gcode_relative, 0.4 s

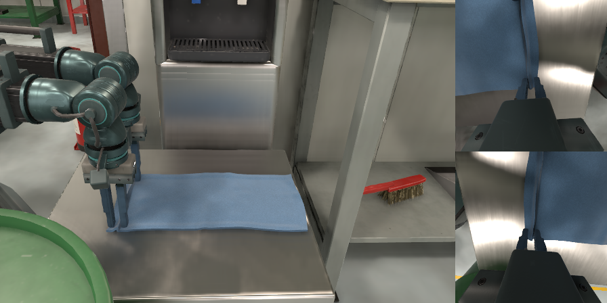R 299 -487 445, -2 1 -100, 71 -71 -2, 12. L 403 -383 445, 1 0 -100, -71 70 -1, 13. Camera 56 -971 909, 64 57 -52, 68 -74 3

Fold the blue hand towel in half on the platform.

T1 G91 G1 X0.5 Y-0.8 Z0.0 A0.3 B0.0 C0.0 S8.5
T2 G91 G1 X0.0 Y0.0 Z0.0 A-0.1 B-0.1 C0.0 S9.0
